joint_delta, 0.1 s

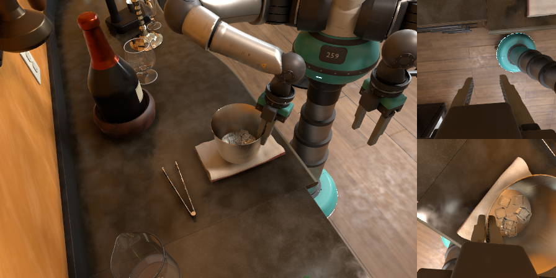R joints 110 37 -114 134 86 -82 105, 305 -120 104, 15 -19 -97, -18 -97 16, 5. L joints 112 50 -95 135 -72 88 -141, 271 117 186, 0 -1 -100, -70 -71 0, 44. Torso joints 316. Camera 844 13 773, -56 -31 -77, -39 92 -8

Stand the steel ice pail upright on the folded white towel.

R495492497492497498500495
